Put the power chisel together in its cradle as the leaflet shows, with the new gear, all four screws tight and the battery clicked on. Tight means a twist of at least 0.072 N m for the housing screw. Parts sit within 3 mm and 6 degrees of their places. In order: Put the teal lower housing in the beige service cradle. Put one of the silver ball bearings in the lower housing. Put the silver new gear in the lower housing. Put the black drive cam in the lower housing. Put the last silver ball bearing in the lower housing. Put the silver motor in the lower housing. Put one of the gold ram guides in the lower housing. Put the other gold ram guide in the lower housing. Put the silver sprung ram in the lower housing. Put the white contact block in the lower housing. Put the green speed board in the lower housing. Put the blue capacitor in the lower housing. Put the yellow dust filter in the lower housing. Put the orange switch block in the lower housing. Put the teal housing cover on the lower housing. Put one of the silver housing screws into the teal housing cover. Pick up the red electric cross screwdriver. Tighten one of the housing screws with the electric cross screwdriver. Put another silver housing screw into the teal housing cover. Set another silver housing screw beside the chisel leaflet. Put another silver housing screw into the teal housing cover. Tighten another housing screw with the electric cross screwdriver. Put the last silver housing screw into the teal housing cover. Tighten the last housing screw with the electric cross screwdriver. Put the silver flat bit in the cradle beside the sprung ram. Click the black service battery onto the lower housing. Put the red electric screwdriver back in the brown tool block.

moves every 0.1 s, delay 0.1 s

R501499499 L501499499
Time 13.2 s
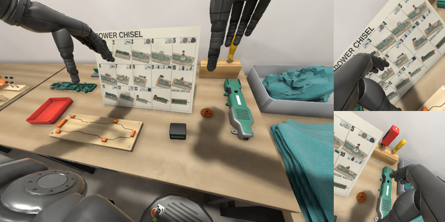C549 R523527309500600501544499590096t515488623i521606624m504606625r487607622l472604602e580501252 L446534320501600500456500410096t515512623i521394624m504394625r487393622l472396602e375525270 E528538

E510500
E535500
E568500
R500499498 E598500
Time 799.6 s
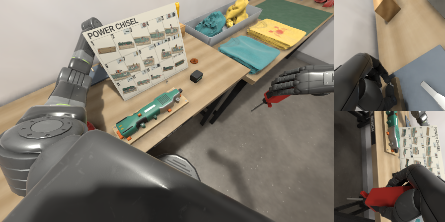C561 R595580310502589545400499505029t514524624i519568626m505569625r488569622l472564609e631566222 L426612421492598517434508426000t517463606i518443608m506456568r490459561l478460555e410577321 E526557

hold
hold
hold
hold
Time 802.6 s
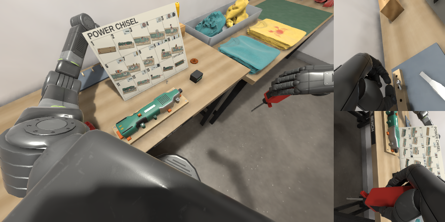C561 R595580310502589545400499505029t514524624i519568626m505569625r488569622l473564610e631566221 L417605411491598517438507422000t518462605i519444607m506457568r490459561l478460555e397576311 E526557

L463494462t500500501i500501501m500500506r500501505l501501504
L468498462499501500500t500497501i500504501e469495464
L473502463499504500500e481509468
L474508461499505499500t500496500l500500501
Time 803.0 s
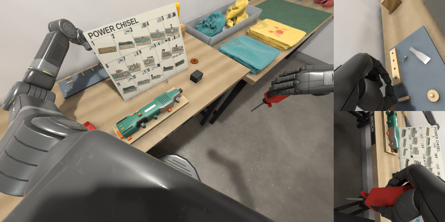C561 R595580310502589545400499505029t514524624i519568626m505569625r488569622l473564610e631566222 L404604396491598517438507422000t518460606i519447608m507457574r490460566l479461559e385575296 E526557

L473512459499505500500t500500499
L476514462499504500500t500498498i500503498m500500498r500499498l500500498
L483513472i501503498m500500497r500500497
L491509484t500498499m500500497r500500497l500500497
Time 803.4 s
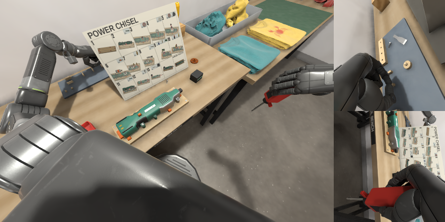C561 R595579310502589545400499505029t514524624i519568626m505569625r488569622l473564610e631566222 L395609382492598517434508426000t517459606i519448608m507457572r490460564l479461558e382583284 E526557

L497505494m500500497r500500497l500499498
Li500502499l500499498
Lm500500498r500499498
hold
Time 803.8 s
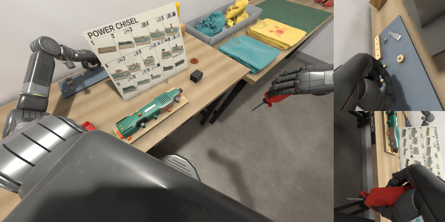C561 R595579310502589545400499505029t514524624i519568626m505569625r488569622l473564610e631566222 L394611380492598517434507426000t517459606i519448608m507457569r490459561l478460555e382584282 E526557

hold
L505495505499496499500
L510492511498492497500t500501500i500499500m500500501r499500501l500500501
L514490517497487495500t500506502i499493500m500501503r500500502l501501502
L517490521496484493500t500509501i499490500m499500505r500500502l501502503
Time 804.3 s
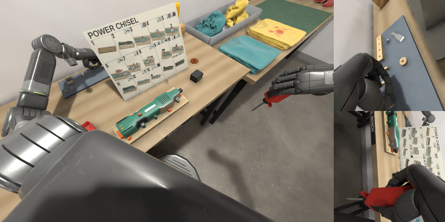C561 R595579310502589545400500505029t514524624i519568626m505569625r488569622l473564610e631566222 L397609384495599513442507419000t517461606i519446608m507457570r490459562l479460556e382582286 E526557

L522494525496483493500t500508501m499500505r500500502
L527499528497482493500m500500502r500500502l500500502
Rt503536485m499488495r500496499l500499499 L532502530498482494500t500501500m500499501r500500502
L535503531498482494500r500500502e522506529
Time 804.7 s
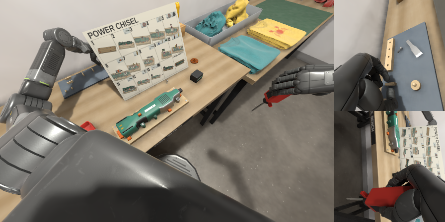C561 R595579310502589545400500505029t514524624i519568626m505569625r488569622l473564610e631566222 L406608394501600507462507408006t517469607i518438608m506457574r490459564l479461559e385577296 E526557

L537505529499484495500l500500501
L537507526500488496500
L530508519500493498500
L522508512
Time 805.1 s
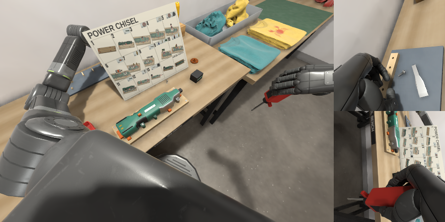C561 R595580310502589545400500505029t514524624i519568626m504569625r488568622l472563609e631566222 L420611406506600506482507402007t517468607i518437608m506456574r490459566l479461560e396582307 E526557

L511505505
hold
hold
hold
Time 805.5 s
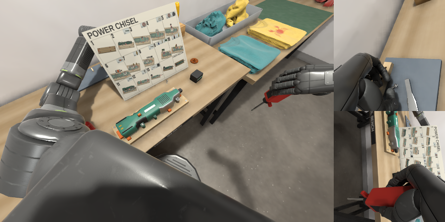C561 R595579310502589545400499505029t514524624i519568626m504569625r488568622l472563609e631566222 L424613408506600506483507402006t517468607i518437608m506456574r490459566l479461560e398583308 E526557

L500501499
L499505499
L499507500
L500506500
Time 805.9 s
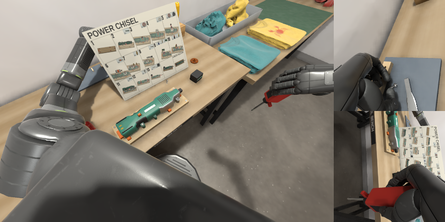C561 R595580310502589545400499505029t514524624i519568626m504569625r488568622l472563609e631566222 L424614408506600506483507402007t517468607i518437608m506456574r490459566l479461560e398584308 E526557

L500505500
Rt502536486i501478492r500496499l502500500 L500505499
L500506499
Li499499501
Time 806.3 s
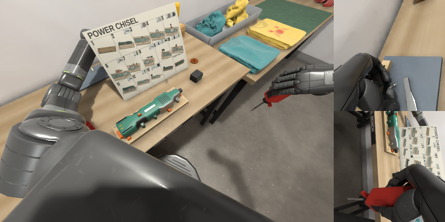C561 R595580310502589545400499505029t514524624i519568625m504569625r487568622l472564609e630566222 L424615409506600507483508402006t517468607i518438607m506456574r490459566l479461560e399584308 E526557

L500506499
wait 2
L500502499i499498502
L500499499
L500498499
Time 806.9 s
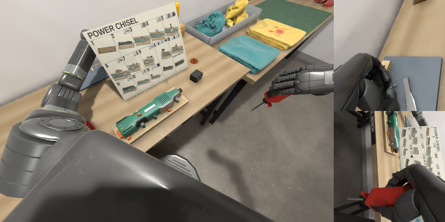C561 R595580310502589545400499505029t514524624i520568625m504569625r487568622l473564609e630566222 L424615409506600507483508402006t517468607i518438608m506456574r490459566l479461560e399584309 E526557

hold
hold
L503499499500501502500
L505499498501502505500
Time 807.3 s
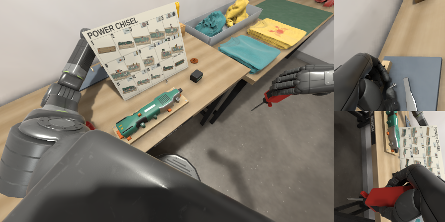C561 R595579310502589545400499505029t514524624i520568625m504569625r487568622l473564609e631566222 L424615409506600506483507402006t517468607i518437608m506456574r490459566l479461560e399584308 E526557

L505500498502502506500
L503501497501502505500
L502502498500501503500i500500499
L501503499
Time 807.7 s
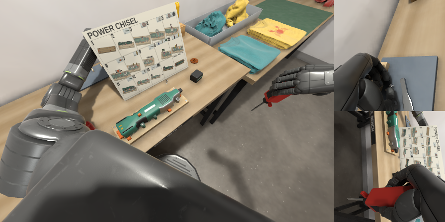C561 R595580310502589545400499505029t514524624i520568625m504569625r487568622l473564609e631566222 L426616408499600508479507402007t517468607i518437608m506456574r490459566l479461560e399584308 E526557

L500503499i500500499
Rl500501500 L499503499
L499502499
L499501499500500500500
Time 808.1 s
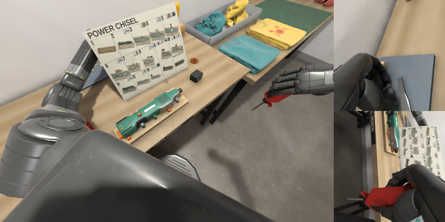C561 R595580310502589545400499505029t514524624i520568625m504569625r487568622l472565609e630566222 L426617408498600508479507402006t517468606i518437607m506456574r490459566l479461560e399585308 E526557

hold
Lt501501500
Li500500501
L498500500501500503500
L498500500501499505500
L498500500501499504500t500501501
